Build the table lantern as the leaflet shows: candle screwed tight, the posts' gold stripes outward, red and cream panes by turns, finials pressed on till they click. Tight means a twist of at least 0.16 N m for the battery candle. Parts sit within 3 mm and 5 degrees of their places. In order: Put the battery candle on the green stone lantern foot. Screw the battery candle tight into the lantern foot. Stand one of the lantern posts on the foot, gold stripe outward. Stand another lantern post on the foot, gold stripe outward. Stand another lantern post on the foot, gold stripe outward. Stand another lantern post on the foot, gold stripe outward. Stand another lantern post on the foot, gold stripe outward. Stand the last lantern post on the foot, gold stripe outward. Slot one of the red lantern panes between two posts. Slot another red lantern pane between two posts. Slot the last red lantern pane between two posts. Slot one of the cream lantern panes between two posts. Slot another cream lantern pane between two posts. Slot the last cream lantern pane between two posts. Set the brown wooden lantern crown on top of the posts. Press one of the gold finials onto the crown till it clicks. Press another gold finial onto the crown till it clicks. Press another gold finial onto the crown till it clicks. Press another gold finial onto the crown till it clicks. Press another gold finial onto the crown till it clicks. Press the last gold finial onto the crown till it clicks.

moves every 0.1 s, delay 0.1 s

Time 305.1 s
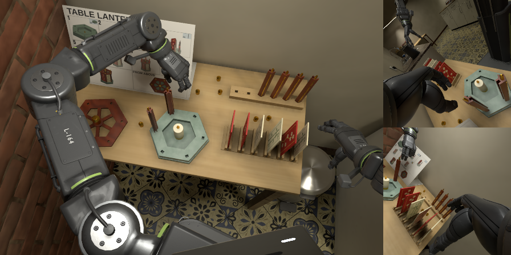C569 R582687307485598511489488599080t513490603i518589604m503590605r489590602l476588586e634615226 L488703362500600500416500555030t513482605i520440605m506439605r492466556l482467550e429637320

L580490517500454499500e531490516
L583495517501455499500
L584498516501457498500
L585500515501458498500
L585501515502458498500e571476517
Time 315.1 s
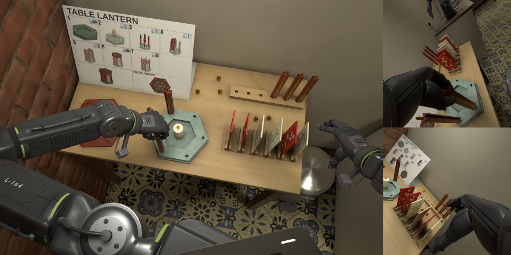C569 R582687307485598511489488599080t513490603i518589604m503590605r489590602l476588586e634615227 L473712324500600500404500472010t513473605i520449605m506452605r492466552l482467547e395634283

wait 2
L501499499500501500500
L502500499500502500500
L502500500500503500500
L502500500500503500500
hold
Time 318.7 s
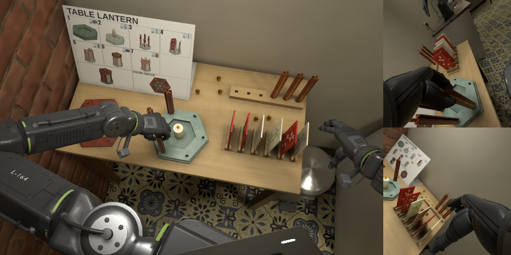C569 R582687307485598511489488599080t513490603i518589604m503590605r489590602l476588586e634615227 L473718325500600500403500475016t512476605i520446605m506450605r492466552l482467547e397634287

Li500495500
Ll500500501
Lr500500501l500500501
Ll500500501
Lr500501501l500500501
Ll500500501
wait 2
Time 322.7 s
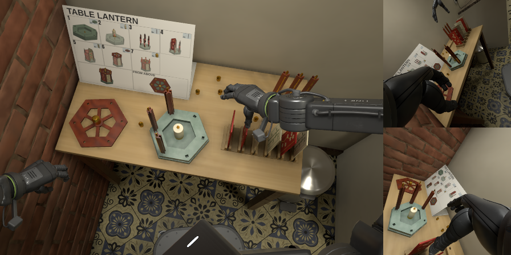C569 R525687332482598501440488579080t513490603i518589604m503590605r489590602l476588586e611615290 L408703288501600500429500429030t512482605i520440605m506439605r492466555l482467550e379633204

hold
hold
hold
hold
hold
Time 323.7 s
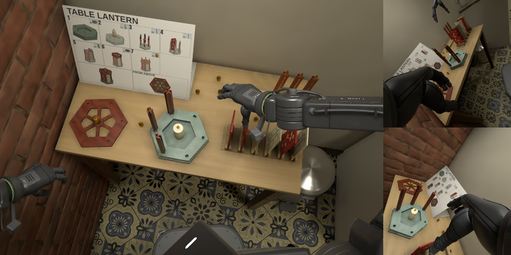C569 R525687333482598501440488579080t513490603i519589604m504590605r490569602l477578590e611615290 L408703287500600500429500429030t512482605i520440605m506439605r492466555l482467550e379633204

Rr501476461l504465460
Rr501495478
Rr500500491l500500485
Rr500500496l501500498
R505501503500503500500t500505501i500492501m500494500r500500497l500500498 L500495501500499499500
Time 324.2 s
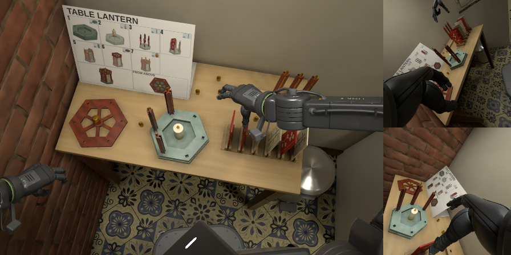C569 R525687333482598502440488579080t513489603i520589604m505590605r491534557l482533552e611615290 L408703287500600500429500429030t512482605i520440605m506439605r492466555l482467550e379633204

R511502508500509499500t500511501i500486501m500489500e506511497 L499488504500496497500
R523505518500519498500t500511501i500486501m500488500e507517496 L499479513499491494500
R535509529499529496500t500513500i500489500m500488500 L501471524499485492500
R546512540499539495500t500512500i500489500m500488500 L504469538500479491500
R554514548498546495500t500512500i500489500m500488500 L507471552500472491500
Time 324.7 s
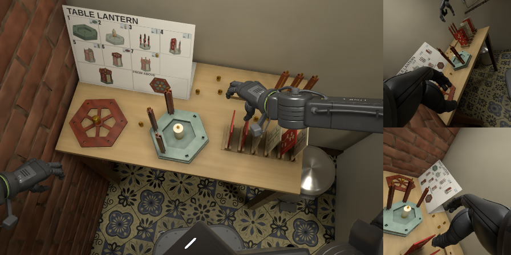C569 R532689339485599504457490590056t513504605i520572606m505575605r491533555l482533551e613619289 L408697292506600499437504423030t512482605i520440605m506439605r492466555l482467550e379633206

R559516552497550494500t500512500i500494500m500488500 L510477562501469491500
R561516554496552494500t500504500i500495500m500495500e484506516 L513484568502469492500
R562516554496553495500t500503500i500497500m500496500e479504520 L516493570503476492500
R562516554495553495500i500499500m500499500 L519503569503485493500
R558516551495550496500t500506499i500497499m500496499l501500499 L520513566503496493500
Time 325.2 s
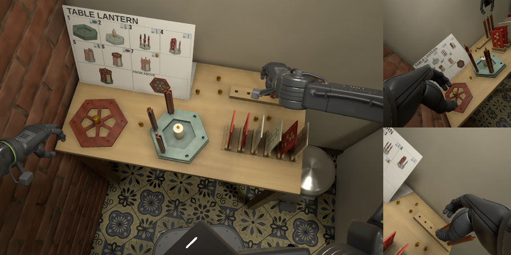C569 R554695359495600505520496598034t513515605i520562606m505562605r491533555l482533551e608622294 L412690316517598504470509405030t512482605i520440605m506439605r492466555l482467550e376632226

R552518545496544497500t500501500i500499500m500499500 L521522562503504493500
R541518536497535498500t500504500i500497500m500498500 L520524554503509494500
R529517524498525498500t500500501i500501500m500501500 L516522543503510495500
R518513514499515499500 L512516529503508497500
R510507506500508499500t500499500i500501500 L507509516
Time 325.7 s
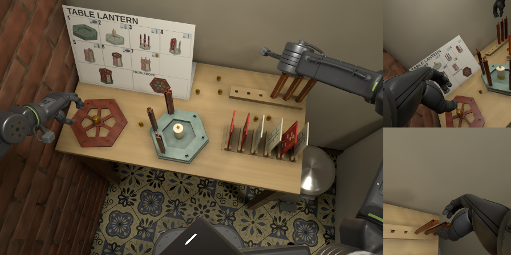C569 R572702374499600500565500576029t513519605i520560605m505560605r491533555l482533550e600627301 L420697338526596504465514407030t512482605i520440605m506439605r492466555l482467550e379634249

hold
R502500499
hold
hold
hold
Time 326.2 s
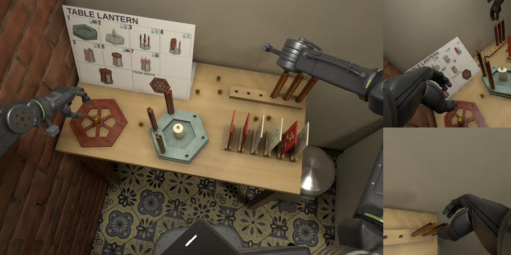C569 R573704375500600500568500573030t513518605i520561605m505561605r491533555l482533550e599628301 L421699341527596505463516409030t512482605i520440605m506439605r492466555l482467550e379635251

hold
hold
R501499499
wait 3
R501505500
R501511501e493505504
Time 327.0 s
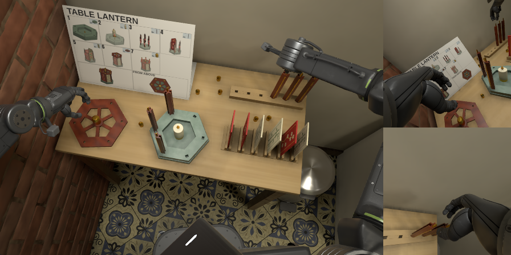C569 R573704375500600500568500573030t513518605i520561605m505561605r491533555l482533550e599628301 L421699341527596505463516409030t512482605i520440605m506439605r492466555l482467550e379635251

R500521501e490510506
R500529501500501500500e487513507
R500534500
R501533500
R500528499
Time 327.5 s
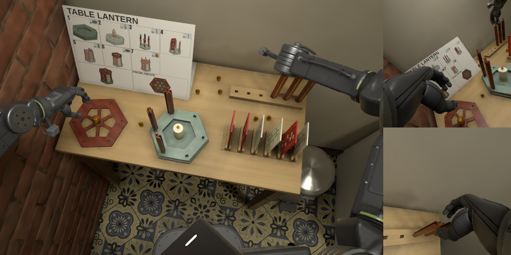C569 R573713376500600500569500572030t513518605i520560605m505561605r491533555l482533550e595633304 L421699341527596505463516409030t512482605i520440605m506439605r492466555l482467550e379635251

R501520499
hold
R500505499
hold
Rt500503500i500497500m500498500
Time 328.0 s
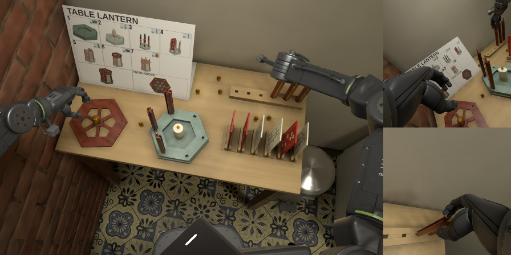C569 R573719376500600500569500572030t513518605i520560605m505561605r491533555l482533550e594636304 L421699341527596505463516409030t512482605i520440605m506439605r492466555l482467550e379635251

Rt500506500i500495500m500496500
Ri500495500
Rt500505500i500495500m500496500
Rt500504500i500495500m500496500
Rt500504500i500495500m500496500
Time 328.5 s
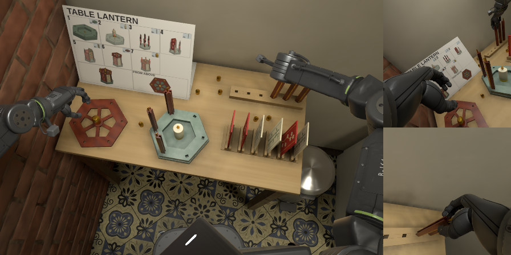C569 R573720376500600500569500572018t513524605i520554605m505556605r491533555l482533550e594636304 L421699341527596505463516409030t512482605i520440605m506439605r492466555l482467550e379635251

Rt500505500i500495500m500496500
Rt500505500i500494500m500496500
Rt500505500i500494500m500496500
Rt500502499i500498499m500499500
Rt500504499r500501499
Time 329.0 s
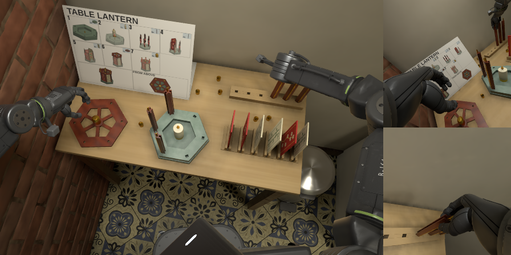C569 R573720376500600500569500572009t513528605i520548606m505552605r491533555l482533550e594636304 L421699341527596505463516409030t512482605i520440605m506439605r492466555l482467550e379635251

Rr500501498l500500499
R501499499l500500498
R501497498t500504499m500499499r500500498
R501495498
R501491499
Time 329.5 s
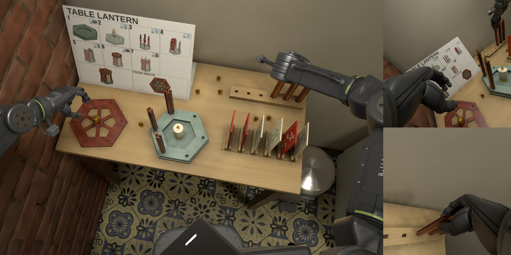C569 R573719376500600500569500572010t513528605i520549605m505553605r492534553l482533548e594636304 L421699341527596505463516409030t512482605i520440605m506439605r492466555l482467550e379635251

R501487499
R500485499
R500484499
R501486499
R501489499
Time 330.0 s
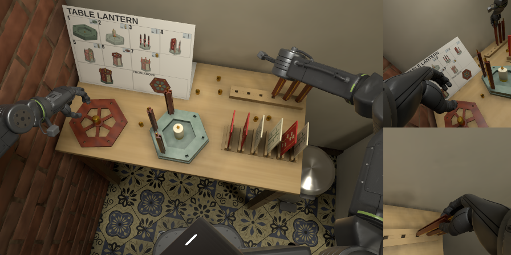C569 R573714376500600500569500572010t513528605i520549605m505553605r492534553l482533548e595634303 L421699341527596505463516409030t512482605i520440605m506439605r492466555l482467550e379635251

hold
hold
hold
hold
R492497494500495500500
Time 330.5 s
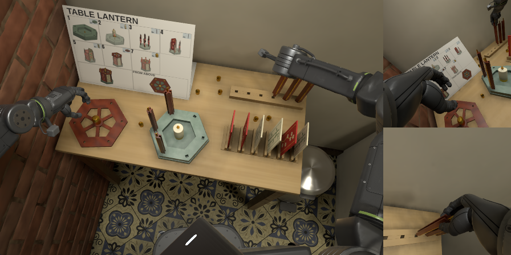C569 R573713376500600500569500572010t513528605i520549605m505553605r492534553l482533548e596633303 L421699341527596505463516409030t512482605i520440605m506439605r492466555l482467550e379635251

R482495489500489500500t501503499
R467492481500480500500e504489499
R454490475500473500500 Le500499502
R443488469500466500500
R435487465500461500500
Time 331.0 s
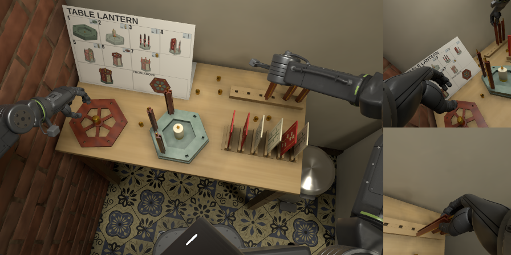C569 R561710370500600501549499587010t513528605i520549605m505553605r492534553l482533548e597629302 L421699341527596505463516409030t512482605i520440605m506439605r492466555l482467550e379635251

R431488463500458500500e496489502
R429489463499456500500e492489504
R428492461499454501500e489491506
R429494460499452501500e486492507
R431496456499449501500e486493507
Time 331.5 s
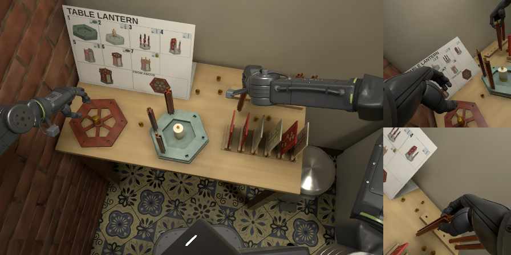C569 R533706357501600500493500600010t513528605i520549605m505553605r492534553l482533548e595625304 L421699341527596505463516409030t512482605i520440605m506439605r492466555l482467550e379634251

R435499453500447501500e483493508
R442502453500449501500e482492508
R450506455500453501500
R463510464500463501500
R474513474500473501500
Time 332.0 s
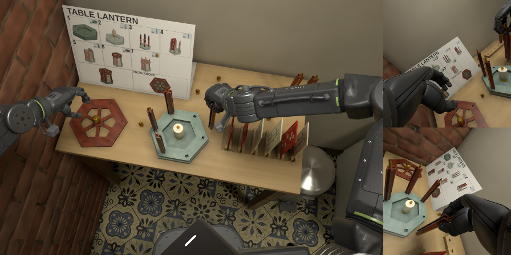C569 R511708341500600500435500576010t513528605i520549605m505553605r492534553l482533548e588623307 L421699341527596505463516409030t512482605i520440605m506439605r492466555l482467550e379635251

R486513485
R494511492500492500500
R499507496
hold
hold
